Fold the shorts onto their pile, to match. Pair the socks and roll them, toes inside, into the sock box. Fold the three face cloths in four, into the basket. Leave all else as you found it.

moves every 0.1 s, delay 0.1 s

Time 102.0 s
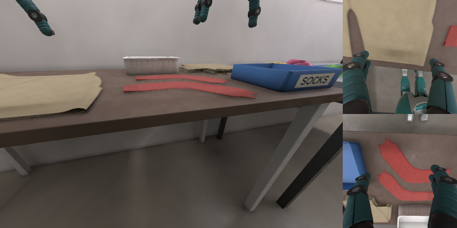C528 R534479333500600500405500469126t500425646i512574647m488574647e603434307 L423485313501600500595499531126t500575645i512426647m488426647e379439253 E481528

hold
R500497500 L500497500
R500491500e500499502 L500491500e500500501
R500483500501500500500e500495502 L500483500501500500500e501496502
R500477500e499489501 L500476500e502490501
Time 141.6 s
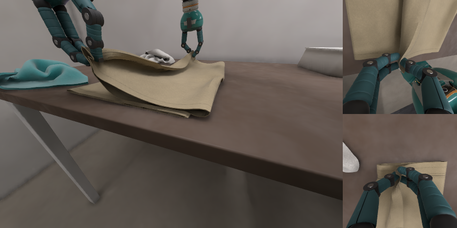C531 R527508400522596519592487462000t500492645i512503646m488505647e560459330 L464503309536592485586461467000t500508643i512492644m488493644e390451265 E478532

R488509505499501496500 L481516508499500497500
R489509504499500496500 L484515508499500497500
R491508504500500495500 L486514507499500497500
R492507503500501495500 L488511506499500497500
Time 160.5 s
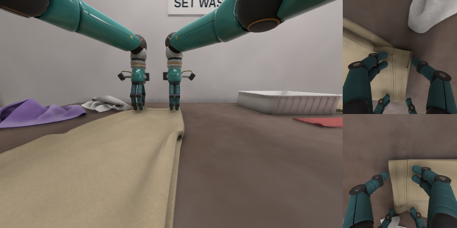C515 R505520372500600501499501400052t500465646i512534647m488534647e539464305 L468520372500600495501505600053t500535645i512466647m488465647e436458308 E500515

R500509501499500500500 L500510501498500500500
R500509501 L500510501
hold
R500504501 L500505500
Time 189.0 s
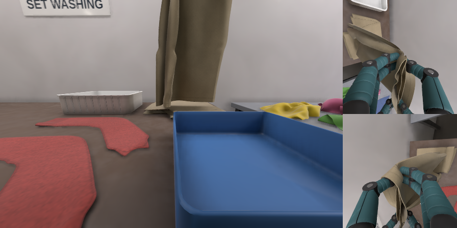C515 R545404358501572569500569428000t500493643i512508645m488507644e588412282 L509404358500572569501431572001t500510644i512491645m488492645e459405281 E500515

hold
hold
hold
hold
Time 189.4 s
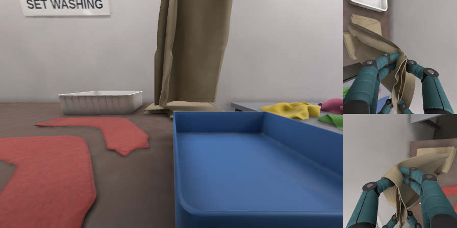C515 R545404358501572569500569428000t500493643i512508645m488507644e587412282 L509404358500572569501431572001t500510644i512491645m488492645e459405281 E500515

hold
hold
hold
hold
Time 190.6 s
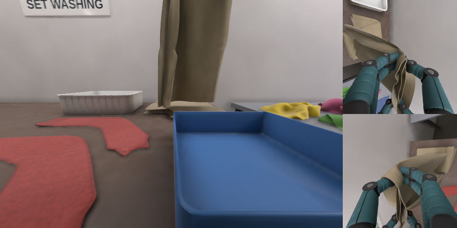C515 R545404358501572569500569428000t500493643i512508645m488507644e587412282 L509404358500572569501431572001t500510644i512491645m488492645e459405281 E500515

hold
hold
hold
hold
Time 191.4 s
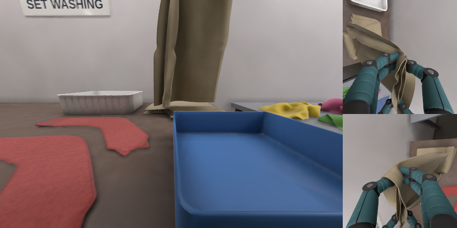C515 R545404358501572569500569428000t500493643i512508645m488507644e587412282 L509404358500572569501431572001t500510644i512491645m488492645e459405281 E500515

hold
hold
hold
hold
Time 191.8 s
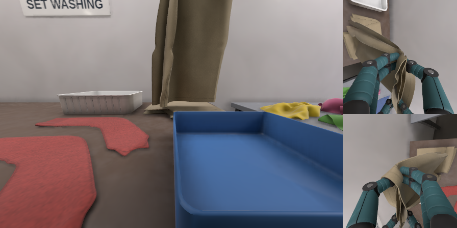C515 R545404358501572569500569428000t500493643i512508645m488507644e588412282 L509404358500572569501431572001t500510644i512491645m488492645e459405281 E500515

hold
hold
hold
hold
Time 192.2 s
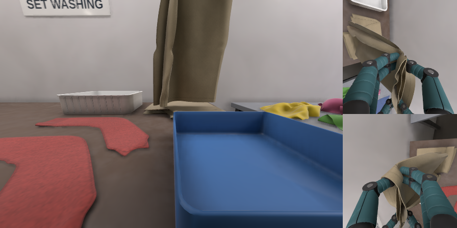C515 R545404358501572569500569428000t500493643i512508645m488507644e588412282 L509404358500572569501431572001t500510644i512491645m488492645e459405281 E500515

hold
hold
hold
hold
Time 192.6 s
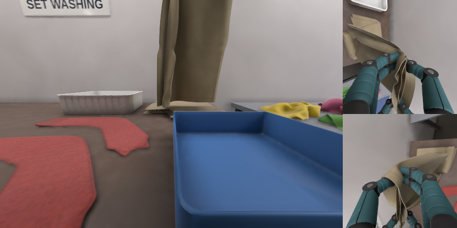C515 R545404358501572569500569428000t500493643i512508645m488507644e587412282 L509404358500572569501431572001t500510644i512491645m488492645e459405281 E500515

hold
hold
hold
hold
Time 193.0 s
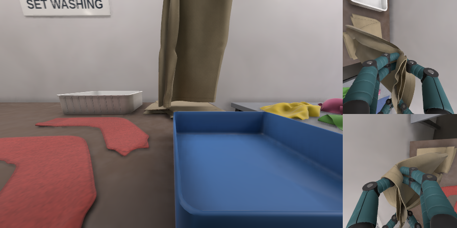C515 R545404358501572569500569428000t500493643i512508645m488507644e588412282 L509404358500572569501431572001t500510644i512491645m488492645e459405281 E500515

hold
hold
hold
hold
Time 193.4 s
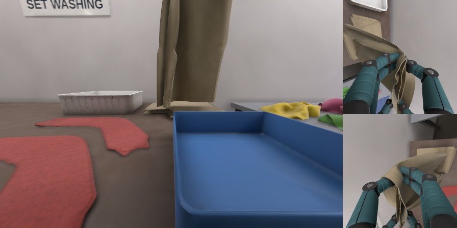C515 R545404358501572569500569428000t500493643i512508645m488507644e588412282 L509404358500572569501431572001t500510644i512491645m488492645e459405281 E500515

hold
hold
hold
hold
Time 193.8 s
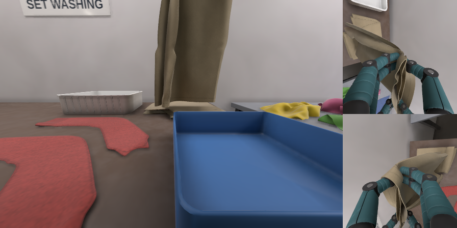C515 R545404358501572569500569428000t500493643i512508645m488507644e588412282 L509404358500572569501431572001t500510644i512491645m488492645e459405281 E500515

hold
hold
hold
hold
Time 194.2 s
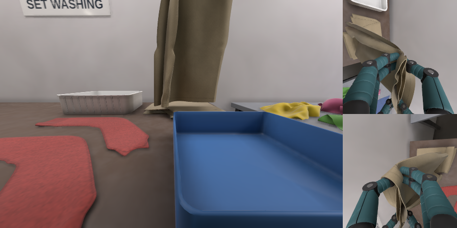C515 R545404358501572569500569428000t500493643i512508645m488507644e588412282 L509404358500572569501431572001t500510644i512491645m488492645e459405281 E500515

hold
hold
hold
hold
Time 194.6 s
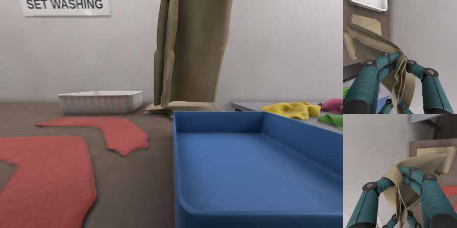C515 R545404358501572569500569428000t500493643i512508645m488507644e587412282 L509404358500572569501431572001t500510644i512491645m488492645e459405281 E500515

hold
hold
hold
hold
R497497500501500499500 L497499499500500498500
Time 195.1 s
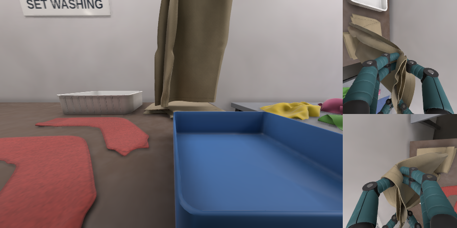C515 R545404358501572569500569428000t500493643i512508645m488507644e588412282 L509404358500572569501431572001t500510644i512491645m488492645e459405281 E500515

R494494500501499498500 L494498499500499497500
R491493500500499497500 L491497499500499497500
R492494500500500497500 L492498499501499497500
R493495501500499497500 L493498500501500497500
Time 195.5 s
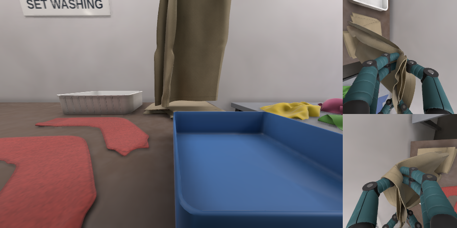C515 R542402358502572569503569428000t500493643i512508645m488507644e583410282 L506403358502572569497431572001t500510644i512491645m488492645e454404282 E500515

R493494501500499497500 L493498500500500497500
R492494500500499496500 L493497499500499497500
R492494500500500496500 L493497498500499497500
R493494500500500497500 L493497499500499496500
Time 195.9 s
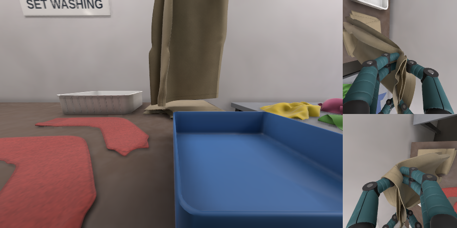C515 R539400358505572569507569428000t500493643i512508645m488507644e578408282 L503402358505571570494430571001t500510644i512491645m488492645e450404283 E500515

R493493500501499497500 L492498500500499496500
R493493501501499497500 L493498500500499497500
R493494501500499497500 L493498499500499497500
hold
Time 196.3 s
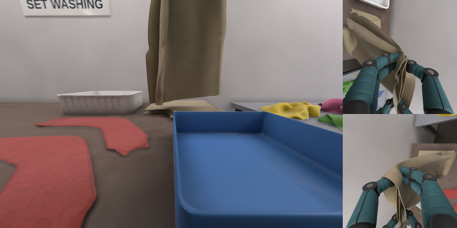C515 R536397359508571570511569428000t500493643i512508645m488507644e573406282 L500401358507571570489431571001t500510644i512491645m488492645e445404283 E500515

L498499500
hold
hold
hold
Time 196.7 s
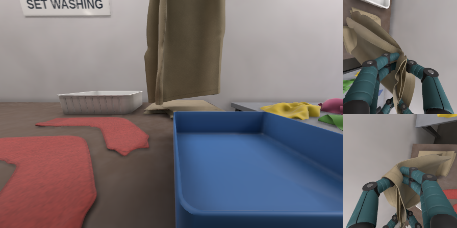C515 R536396359508571570512569428000t500493643i512508645m488507644e572406282 L500401358508571570488431572001t500510644i512491645m488492645e445404283 E500515

hold
hold
hold
hold
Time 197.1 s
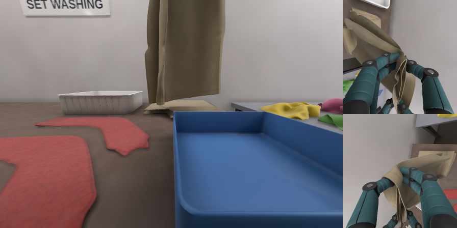C515 R536396359508571570512569428000t500493643i512508645m488507644e572406282 L500401358508571570488431571001t500510644i512491645m488492645e445404283 E500515

hold
hold
hold
hold
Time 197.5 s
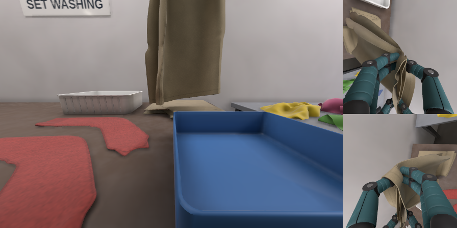C515 R536396359508571570512569428000t500493643i512508645m488507644e572406282 L500401358508571570488431571001t500510644i512491645m488492645e445404283 E500515

hold
hold
hold
hold
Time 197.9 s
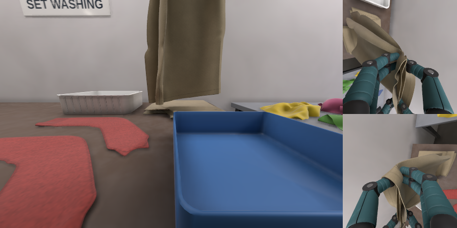C515 R536396359508571570512569428000t500493643i512508645m488507644e572406282 L500401358508571570488431571001t500510644i512491645m488492645e445404283 E500515

hold
hold
hold
hold
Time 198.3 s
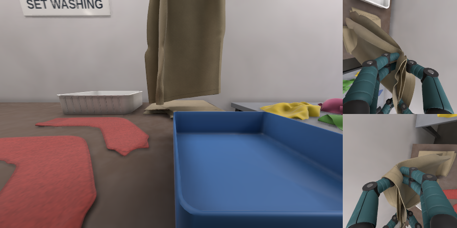C515 R536396359508571570512569428000t500493643i512508645m488507644e572406282 L500401358508571570488431571001t500510644i512491645m488492645e445404283 E500515

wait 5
R498500501 L499501501
R497502502501500500500 L498502502
R496504504 L496503504501500500500
R496505506 L495505506
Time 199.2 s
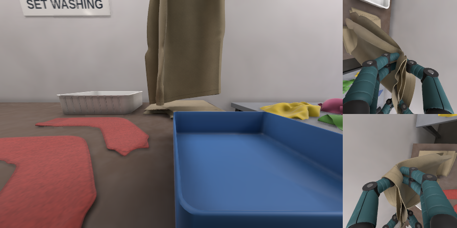C515 R535397360508571570512569429000t500493643i512508645m488507644e572406283 L499402359508571570488431571001t500510644i512491645m488492645e444405284 E500515

R495506507 L495506507
R495507508501500501500 L495507507500500501500
R496508508 L496507507501500501500
R497508508 L497507508
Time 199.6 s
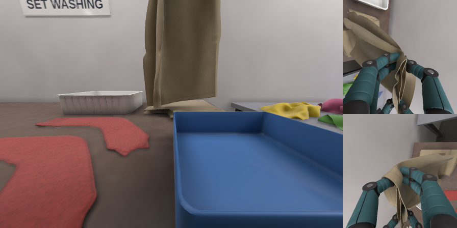C515 R533400363508570571511570429000t500493643i512508645m488507644e571408284 L497405362507570571489430571001t500510644i512491645m488492645e442406285 E500515

R499507507501499501500 L499506507501500501500
R501508507502499502500 L501506507501500501500
R504509507 L504506507502500502500
R505509507502500502500 L505507507502499502500
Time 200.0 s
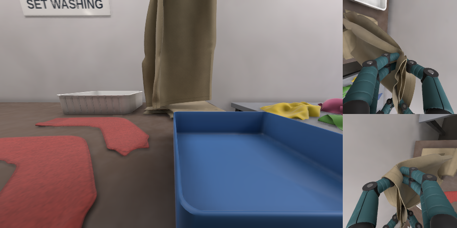C515 R533404366506569572510571431000t500493643i512508645m488507644e574410286 L497408365506569572490429569001t500510644i512491645m488492645e442408286 E500515

R505509508502500502500 L505507507502499502500
R506509508502499502500 L505507508
R506510508 L505508508502500501500
R506510509502499502500 L506508508502500502500
